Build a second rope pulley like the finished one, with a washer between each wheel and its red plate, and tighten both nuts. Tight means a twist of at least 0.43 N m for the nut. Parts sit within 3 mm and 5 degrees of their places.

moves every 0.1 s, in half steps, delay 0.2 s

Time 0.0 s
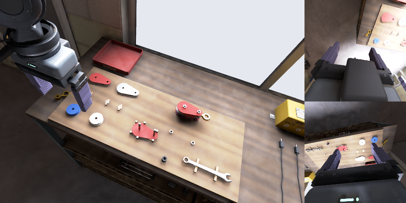C555 R455577303500600501407500536094e462498230 L387571378504600500592496460094e319502346

hold
B500500505
B501500516
B503500532
B504500546
B505500558
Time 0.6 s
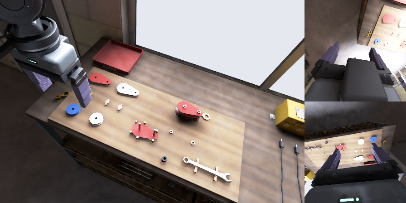C555 R453577309500600501405500531094e463498236 L381571381504600500594496465094e315502346

B505500565
B505501569
B505501568
B505500563
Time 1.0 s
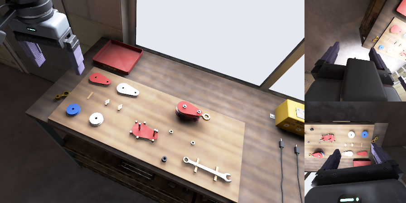C555 R441577333500600501401500513094e465498263 L357571389504600501599496484094e299502342

B505500555
B504500544
B502500530
B501500514
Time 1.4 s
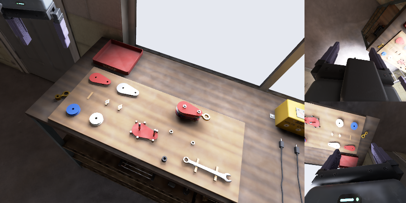C555 R427577351500600501400500496094e463498287 L334571393504600501600496501094e285502337

hold
hold
hold
hold
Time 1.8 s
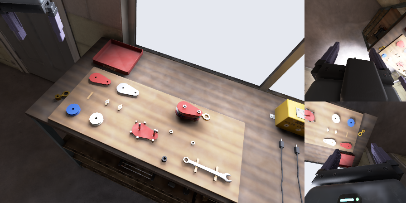C555 R425577354500600501400500493094e462498291 L331571393504600501600496503094e283502336

hold
E494499
E473494
E442486
E414480
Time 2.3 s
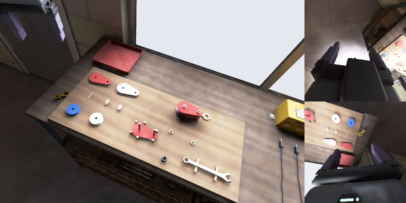C555 R425577354500600501400500493094e462498290 L331571393504600501600496503094e284502336

E402477
E410479
E438486
hold
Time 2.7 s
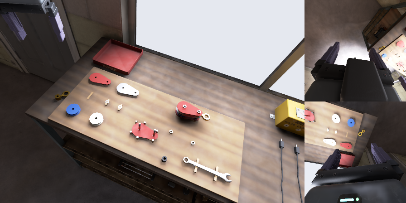C555 R425577354500600501400500493094e462498290 L331571393504600501600496503094e284502336

hold
hold
hold
hold
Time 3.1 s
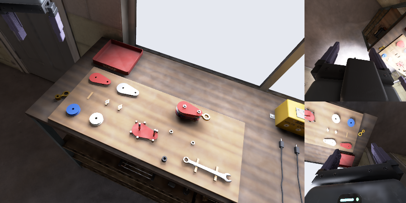C555 R425577354500600501400500493094e462498290 L331571393504600501600496503094e284502336

hold
R511510499500502500500e500496492
R522520495500506500495e500494485
R533528494500510500500e501496480
R539534493500510500490e505502481
R546538491500512500500e517516484
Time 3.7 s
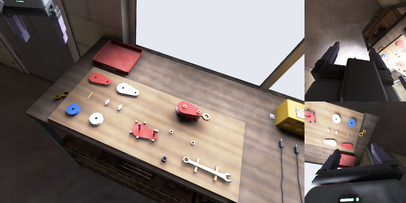C555 R428580353500600501400500496094e462497288 L331571393504600501600496503094e284502336

R552544491500514500486e525526484
R556548490500514500500e515516481
R559550488500516498495e513512483
R561550489500518498500e519520484
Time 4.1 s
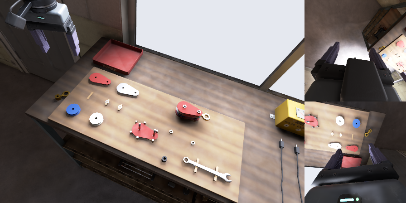C555 R437588351499600501400499505080e465501285 L331571393504600501600496503094e284502336

R561550489500516500495
R561550487500516500500
R559550488500516498495
R556548490500516498500
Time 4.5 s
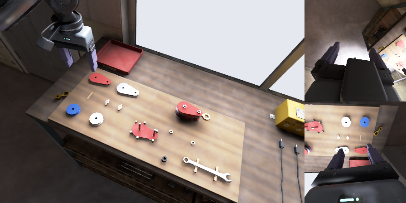C555 R451600348499600501402499518070e470507280 L331571393504600501600496503094e284502336

R554546491500514500497
R550540492500512500500
R543536492500512498500
R534528494500510498500
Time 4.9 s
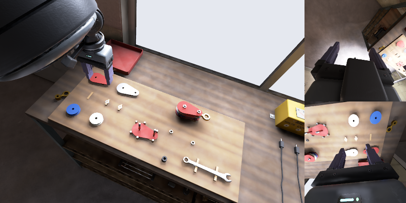C555 R462610346500600501404499528062e473512279 L331571393504600501600496503094e284502336

R526522494500508500500
R513514497
R504504501500500498497
R500500500500500498497
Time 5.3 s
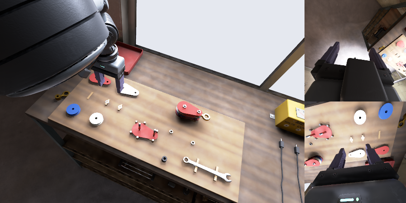C555 R470617344500600501407499536062e475515278 L331571393504600501600496503094e284502336

hold
hold
hold
hold
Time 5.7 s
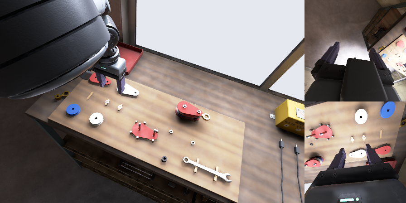C555 R470617344501600501407500536059e475515278 L331571393504600501600496503094e284502336

hold
R504518501500500502495
R506536500500500502485
R509552498
R512562501502500500490e511528515
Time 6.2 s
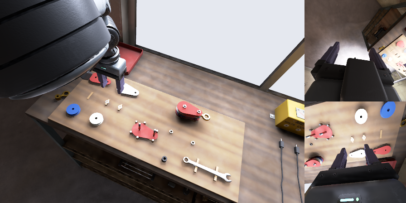C555 R471620344500600501407499536047e476517279 L331571393504600501600496503094e284502336

R514568502
R515566500500500500494
R511556499
R508542500
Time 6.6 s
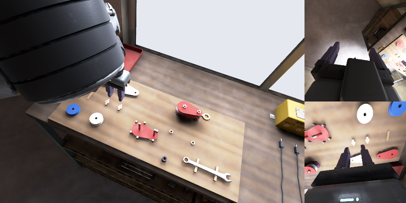C555 R474633344499600501407499536028e478525283 L331571393503600501600496503094e284502336

R504522501
hold
hold
R500506500
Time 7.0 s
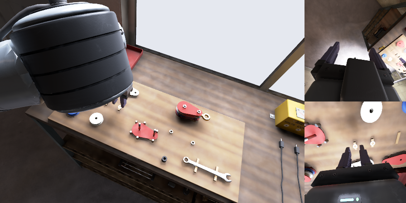C555 R475641344499600501407499536028e480529284 L331571393503600501600496503094e284502336

R500512500
R500516502
R500520502
R500522500500500498500
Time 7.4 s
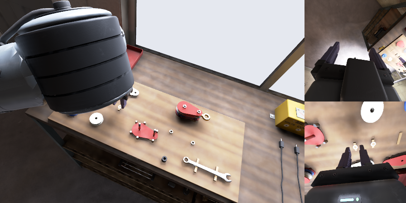C555 R475643344499600501407499536028e480531284 L331571393504600501600496503094e284502336

R500522500
R500518500
R500514500
hold
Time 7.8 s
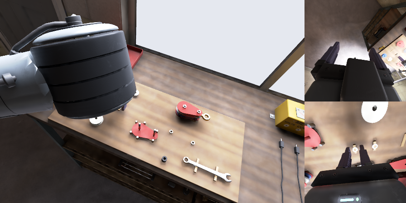C555 R475647344500600501407500536028e481534285 L331571393503600501600496503094e284502336

hold
R502500500500500500497
hold
hold
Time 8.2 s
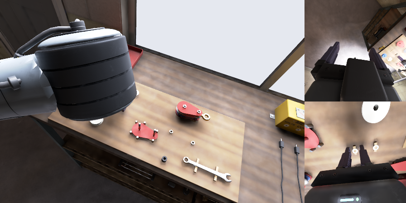C555 R475648344500600502407500536028e481536285 L331571393504600501600496503094e284502336

hold
R498500500500500500497
hold
R500500500500500500497
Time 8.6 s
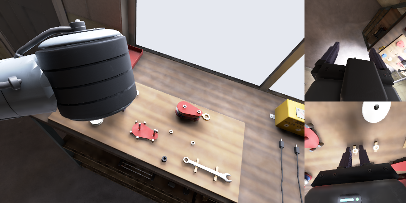C555 R475649344500600501407500536022e481536285 L331571393504600501600496503094e284502336

hold
R500500500500500500497
hold
R500500500500500500497
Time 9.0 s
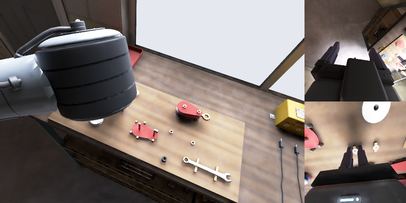C555 R475649344500600501407500536016e481536285 L331571393504600501600496503094e284502336

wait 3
R500488502
R500478502
R502468500
R500462498
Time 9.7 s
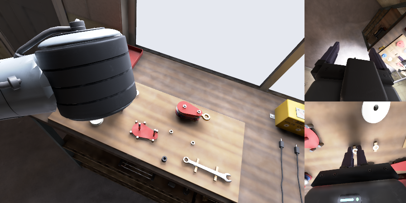C555 R475647345500600502407500536015e481534285 L331571393503600501600496503094e284502336

R500454498
R500450498
R505448495
R511448490
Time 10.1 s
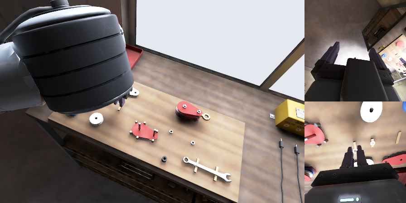C555 R475638344500600502407500536015e479526283 L331571393504600501600496503094e284502336

R522460477
R535476461
R539490454
R540498455
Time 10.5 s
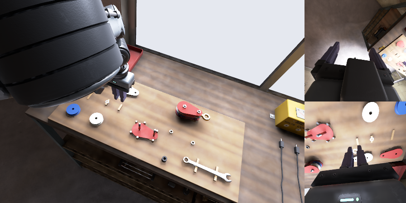C555 R479628340500600502407500536015e476517277 L331571393504600501600496503094e284502336

R540500455e487474480
R540500457
R538500458
R535502461
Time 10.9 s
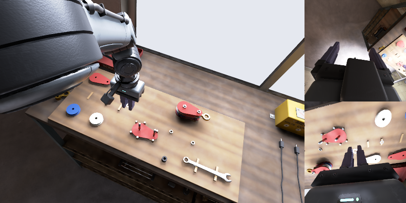C555 R487627330500600501407500536015e473512272 L331571393504600501600496503094e284502336

R532504465
R526506472
R518512480
R509516490
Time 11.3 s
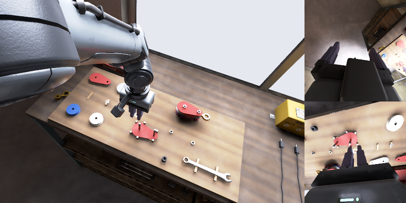C555 R494628322500600502407499536015e472510269 L331571393504600501600496503094e284502336

R503512497
hold
hold
hold
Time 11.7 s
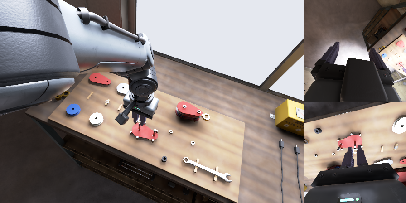C555 R496631320500600502407499536015e472511269 L331571393504600501600496503094e284502336

R499510498
R499520498498500500500
R498524500
R500520502
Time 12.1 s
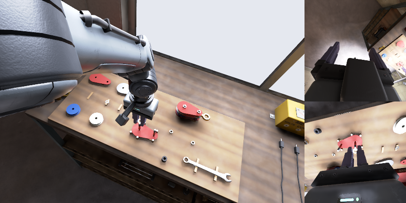C555 R496633319500600501407500536015e473512269 L331571393504600501600496503094e284502336

R500512500
hold
hold
hold
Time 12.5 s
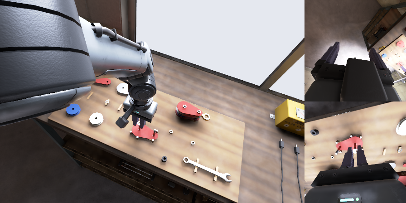C555 R496636319500600501407500536015e474514270 L331571393504600501600496503094e284502336

hold
R502500500
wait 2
R500502500
R500504500
R500504500
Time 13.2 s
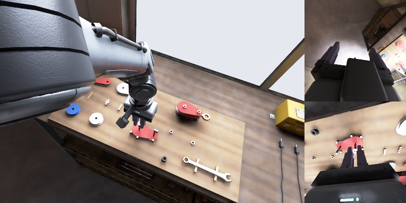C555 R496636320500600501407500536015e474514270 L331571393504600501600496503094e284502336

R500504500
R500504500
R500504500
R500506500
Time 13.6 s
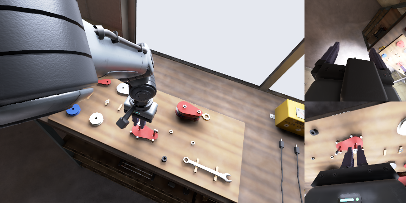C555 R496637320500600501407500536015e475515271 L331571393504600501600496503094e284502336

R500510500
R500512500
R500512500
R500512500
